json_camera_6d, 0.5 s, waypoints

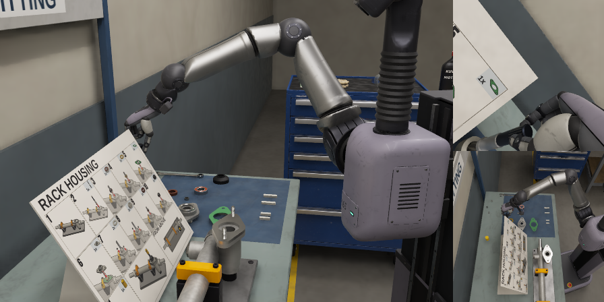R -217 -7 1200, 1 95 31, -99 -4 15, 4, tips 15 27 104, 13 50 105, 5 37 53, -8 35 48. Base. Camera 572, -1 -95 -31
{"arm": {"position": [-0.217, -0.007, 1.200], "rotation": [-0.153, 0.310, -0.938, -0.988, -0.042, 0.147], "gripper": 0.004, "thumb": [0.015, 0.027, 0.104], "index": [0.013, 0.050, 0.105], "middle": [0.005, 0.037, 0.053], "ring": [-0.008, 0.035, 0.048]}, "base": [0.000, 0.000, 0.000]}

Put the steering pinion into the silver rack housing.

{"arm": {"position": [-0.216, -0.009, 1.200], "rotation": [-0.152, 0.311, -0.938, -0.988, -0.043, 0.146], "gripper": 0.000, "thumb": [0.016, 0.048, 0.095], "index": [0.016, 0.032, 0.097], "middle": [0.005, 0.038, 0.053], "ring": [-0.008, 0.036, 0.047]}, "base": [0.000, 0.000, 0.000]}
